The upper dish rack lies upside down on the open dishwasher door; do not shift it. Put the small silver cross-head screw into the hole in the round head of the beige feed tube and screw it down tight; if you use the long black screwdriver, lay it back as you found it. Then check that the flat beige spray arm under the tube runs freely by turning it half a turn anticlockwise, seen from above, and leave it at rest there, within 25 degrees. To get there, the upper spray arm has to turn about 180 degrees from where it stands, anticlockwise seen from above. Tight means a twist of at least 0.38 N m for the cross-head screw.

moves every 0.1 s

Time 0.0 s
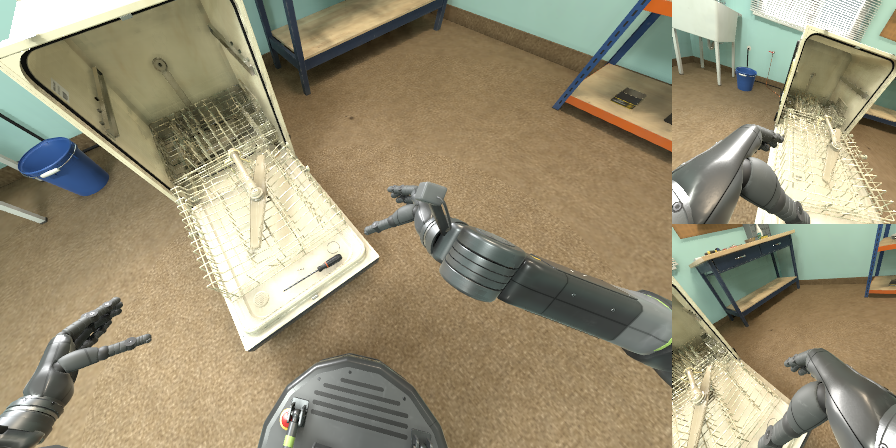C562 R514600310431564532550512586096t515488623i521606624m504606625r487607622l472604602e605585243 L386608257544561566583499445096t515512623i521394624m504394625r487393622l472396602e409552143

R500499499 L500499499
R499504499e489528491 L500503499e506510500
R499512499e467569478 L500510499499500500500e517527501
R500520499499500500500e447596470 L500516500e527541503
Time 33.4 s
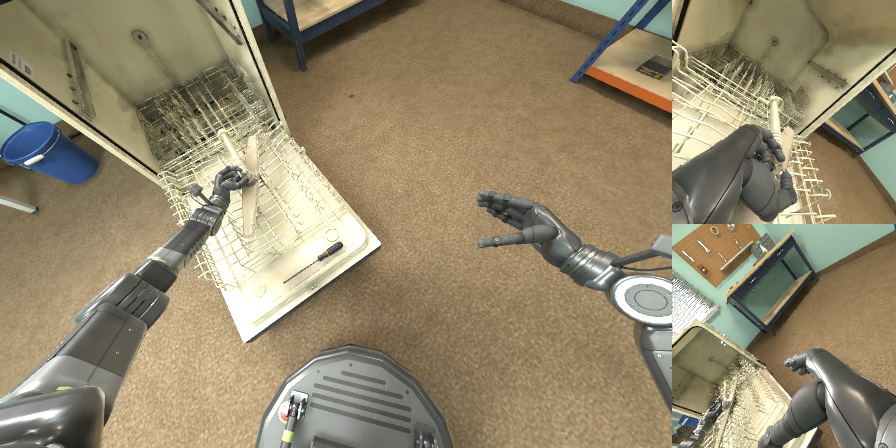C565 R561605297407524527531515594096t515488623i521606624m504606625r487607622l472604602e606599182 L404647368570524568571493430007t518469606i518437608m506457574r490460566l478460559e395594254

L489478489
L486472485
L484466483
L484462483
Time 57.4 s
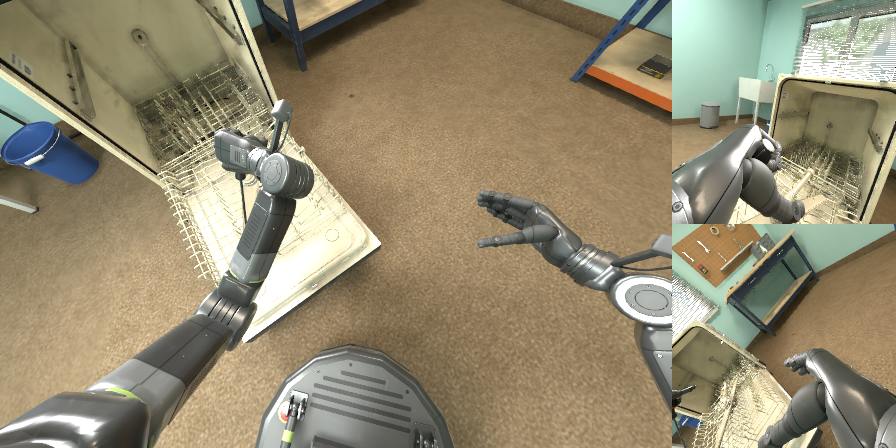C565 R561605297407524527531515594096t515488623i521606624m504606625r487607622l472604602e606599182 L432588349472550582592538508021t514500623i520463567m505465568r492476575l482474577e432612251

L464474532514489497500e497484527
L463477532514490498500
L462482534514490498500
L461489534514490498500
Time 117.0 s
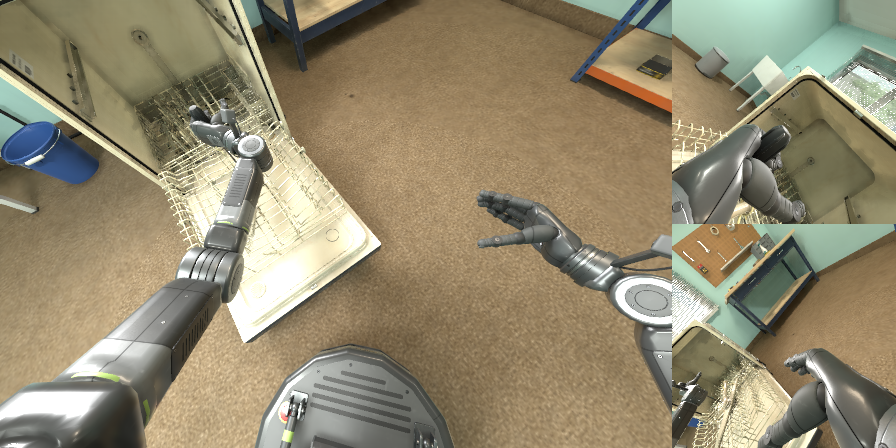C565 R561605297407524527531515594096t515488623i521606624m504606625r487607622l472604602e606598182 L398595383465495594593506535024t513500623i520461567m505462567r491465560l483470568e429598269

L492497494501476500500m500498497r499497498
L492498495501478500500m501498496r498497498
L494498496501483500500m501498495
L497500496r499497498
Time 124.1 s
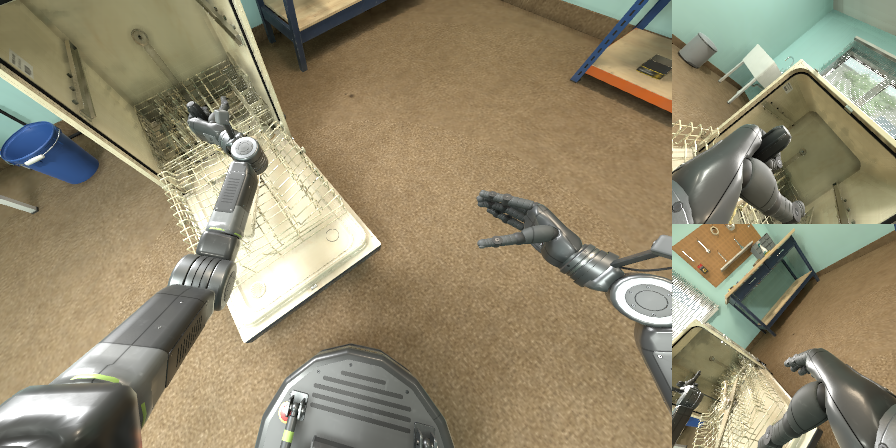C565 R561605297407524527531515594096t515488623i521606624m504606625r487607622l472604602e606598182 L401593384485495599599506515024t513500623i520461567m505462566r492463559l483470569e425600266

L514498500500533500500e459508471
L514498498500533500500e458502475
L514498496500533500500e458496478
L514499495500533500500
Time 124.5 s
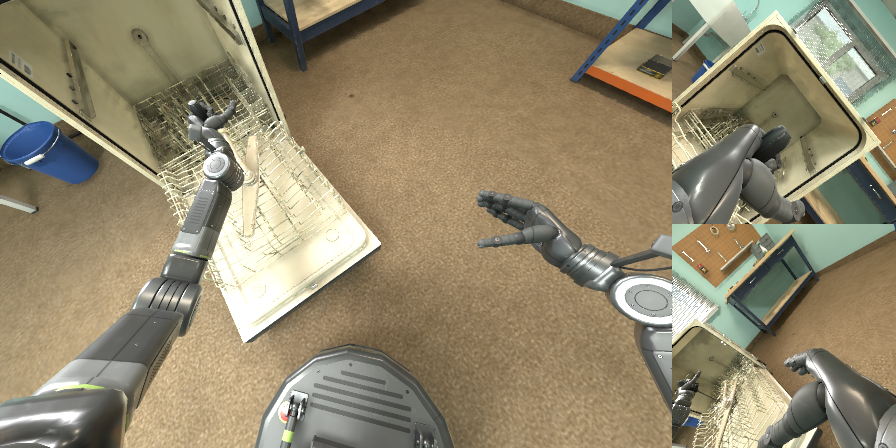C565 R561605297407524527531515594096t515488623i521606624m504606625r487607622l472604602e606598182 L410592383530495595595506470023t513500623i520461567m505462566r492463559l483470569e409602255

L512499495500529501500
L506499496500518500500
hold
hold
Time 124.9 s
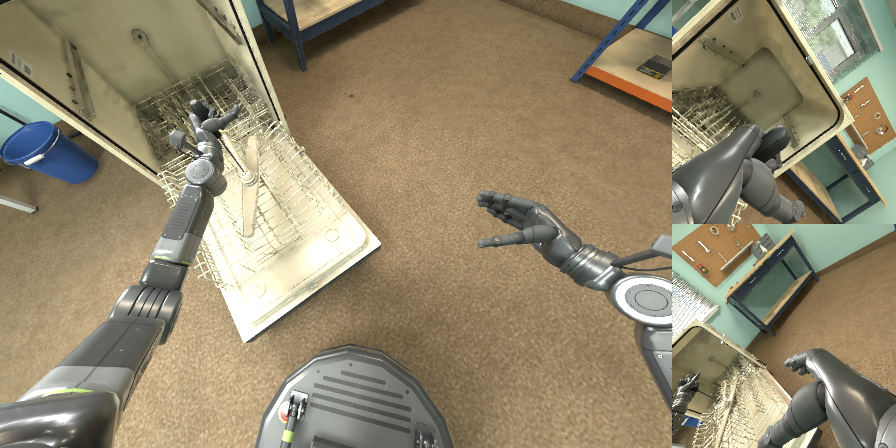C565 R561605297407524527531515594096t515488623i521606624m504606625r487607622l472604602e606598182 L413592382550494586586506450023t514500624i520461567m505462566r492463559l483470569e401600252

L499499500499500501500
hold
hold
hold
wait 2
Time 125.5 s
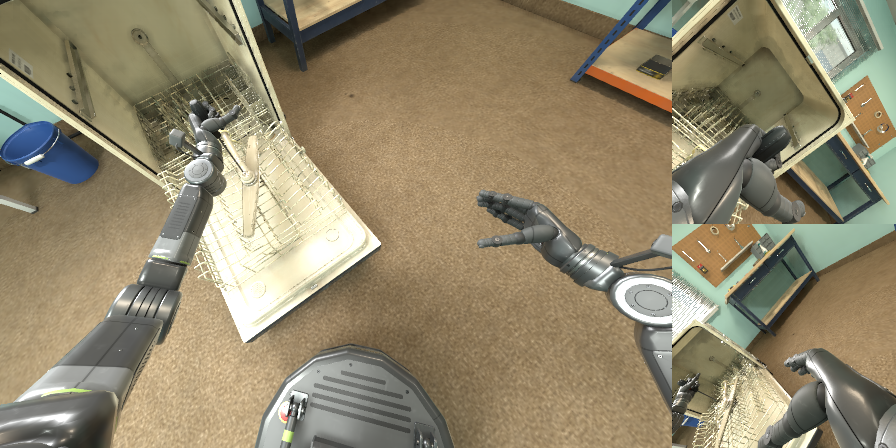C565 R561605297407524527531515594096t515488623i521606624m504606625r487607622l472604602e606598182 L413593382550495586586506450023t514500624i520461567m505462566r492463559l483470569e401599252

L500498500
hold
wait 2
Lt497500500m500497497r498499500
Lt493493501r496498499
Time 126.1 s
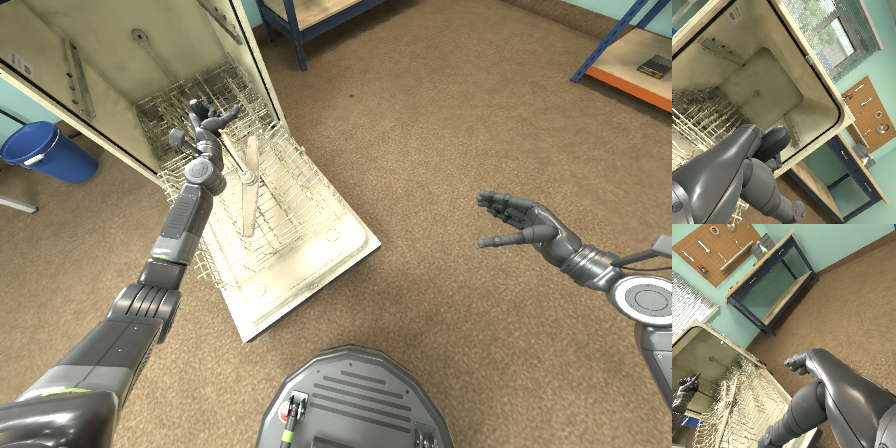C565 R561605297407524527531515594096t515488623i521606624m504606625r487607622l472604602e606598182 L413593382550495586586506450023t513500623i520461567m505462566r491462558l483470569e401599252

Lt496478502m501497497
Lt500469501m501497496r497498499
Lt504467498
Lt507465491r500498498
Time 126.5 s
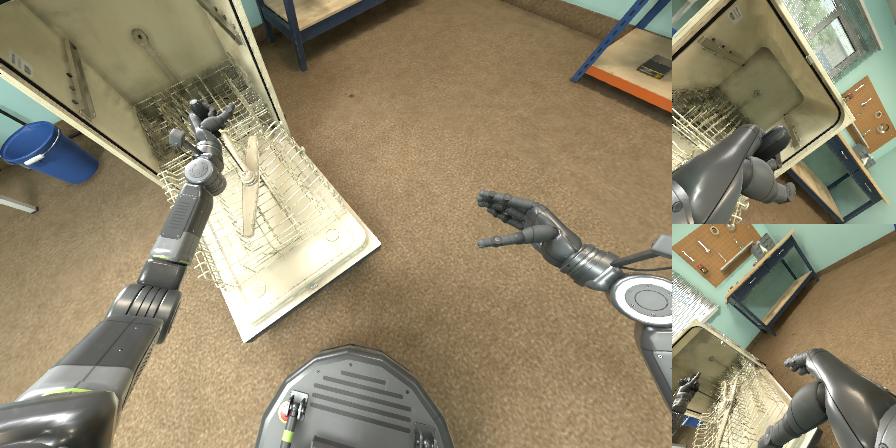C565 R561605297407524527531515594096t515488623i521606624m504606625r487607622l472604602e606598182 L413593382550495586586506450000t510471625i520461567m506462566r488462560l482470569e401599252

Lt507467488r502498497
Lt508469485m500498495r503497496
Lt507472483m499498495r503497496
Lt507476483r503497496
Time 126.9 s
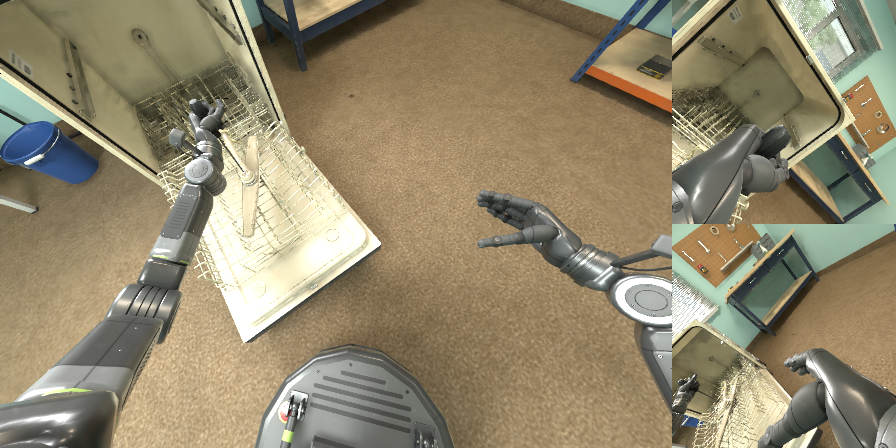C565 R561605297407524527531515594096t515488623i521606624m504606625r487607622l472604602e606598182 L413593382550495586586506450000t516442615i521460567m506462566r491463560l483470569e401599252

Lt506478484
Lt507480484m499498494r500497495
hold
Lt511484488i499498495m500497497r497500500l497500495
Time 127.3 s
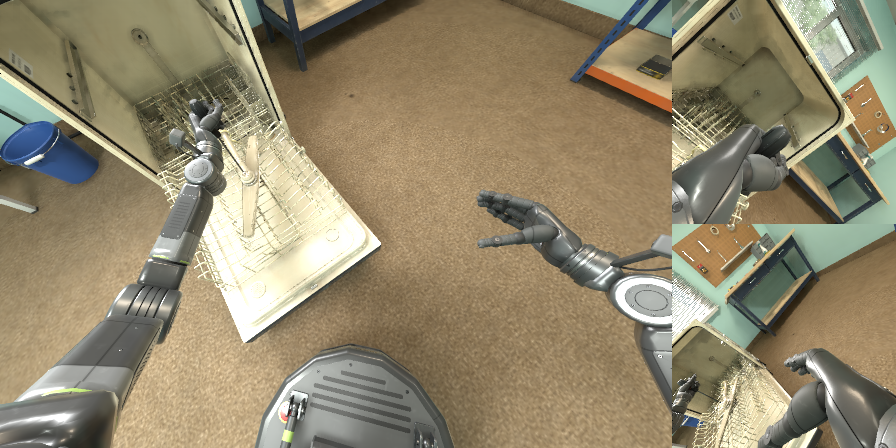C565 R561605297407524527531515594096t515488623i521606624m504606625r487607622l472604602e606598182 L413593382550495586586506450000t517439611i521460567m505462566r492462559l483470569e401599252

Lt511481484i498499493r497500500
Li497499493m501496497r497500501
Lm501497497r497499501
Lr499499500
Li497499493m500498495r500499499
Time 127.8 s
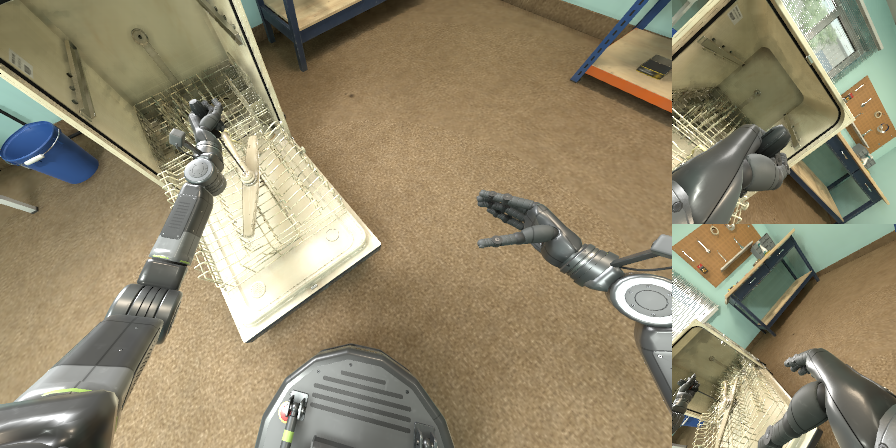C565 R561605297407524527531515594096t515488623i521606624m504606625r487607622l472604602e606598182 L413593382550495586586506450000t520438610i520460567m506461567r488463560l479470564e401599252

Lr503498497
hold
hold
Lt511482485i501499495m499497497r500499498
Li501500493r500498498
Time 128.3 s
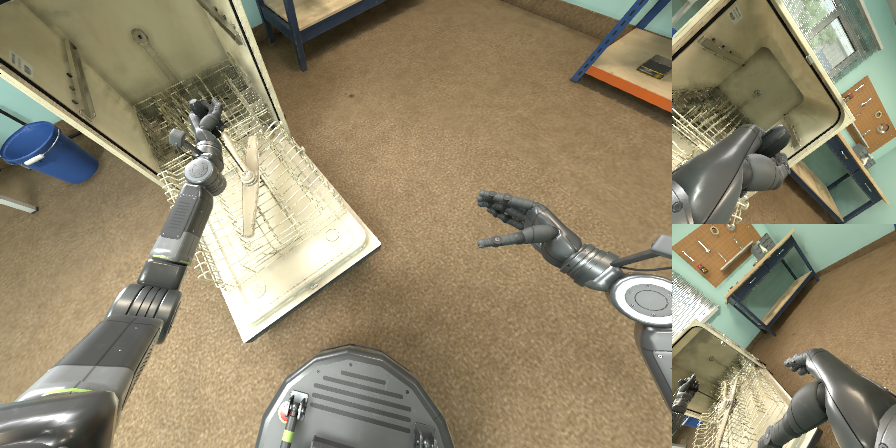C565 R561605297407524527531515594096t515488623i521606624m504606625r487607622l472604602e606598182 L413593382550495586586506450000t521438610i520459567m506462566r490463560l480470564e401599252

Li501500493r500497497
Lt506481484
Li499499493m500498496r501497496
L500498500502500501500t503481484i497499493m500498495
